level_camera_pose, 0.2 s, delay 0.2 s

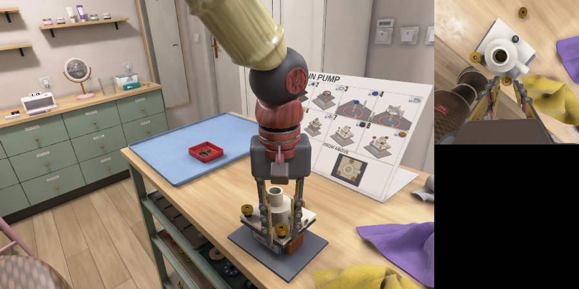R 80 366 404, 1 100 1, 99 -1 -15, 32. Camera 466, -4 42 91, 99 11 0
R520592351501600501599499485032

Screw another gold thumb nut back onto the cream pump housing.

R522591352500600501566499575032
